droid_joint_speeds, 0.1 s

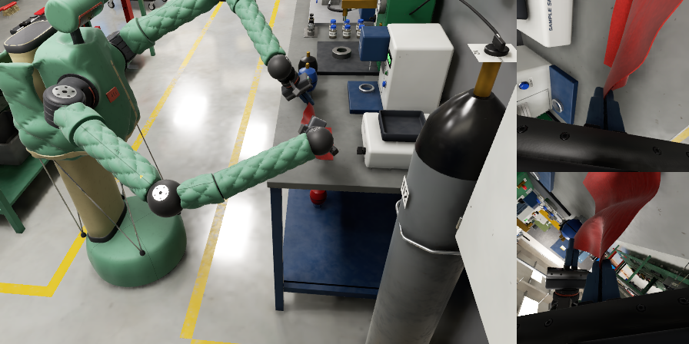R joints 70 36 -55 69 130 -84 47, 935 -175 995, -19 90 -39, -40 -44 -80, 2. L joints 118 15 -123 89 80 -67 -11, 941 7 994, 55 21 -81, -83 0 -56, 2. Torso joints 557. Camera 953 -1377 1813, -13 75 -65, 99 13 -5

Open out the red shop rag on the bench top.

[-0.13, 0.25, -0.15, 0.55, -0.43, 0.17, -0.28, 1.00, -0.01, 0.02, -0.19, 0.51, -0.60, 0.07, 0.77, 0.99, -0.001]
